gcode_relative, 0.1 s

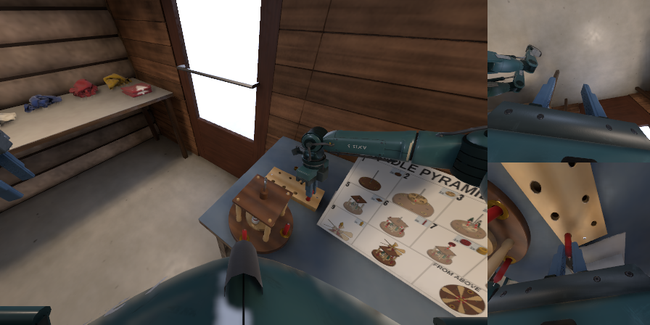R 464 -243 69, -19 -16 -97, 61 -79 1, 13. L 327 469 285, 0 -1 -100, 89 45 0, 51. Base. Head 0 43. Camera 112 0 549, 73 0 -69, 0 -100 0

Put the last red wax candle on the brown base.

T1 G91 G1 X0.0 Y0.0 Z7.0 A0.0 B0.0 C0.0 S8.5
